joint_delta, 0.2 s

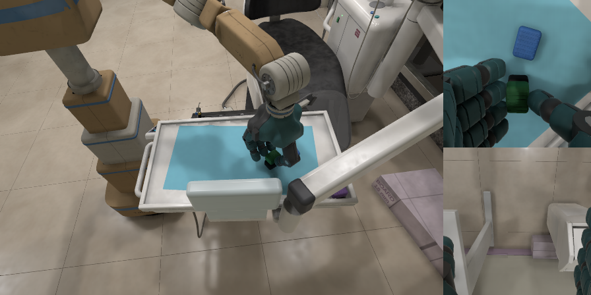R joints 51 13 54 15 -104 -83, 662 -241 967, 0 0 -100, 0 100 0, 156, tips 0 -96 181, 43 93 184, 14 93 184, -14 93 184, -43 93 184. L joints 24 53 51 -132 87 5, 469 669 890, 0 1 -100, 88 48 0, 25, tips 0 27 179, 43 -24 183, 14 -24 183, -14 -24 183, -43 -24 183. Torso joints 630. Camera 829 544 1450, -59 -3 -81, 9 99 -10

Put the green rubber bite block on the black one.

L500498499498496500485t500490497i500505499m500506498r500506498l500505499
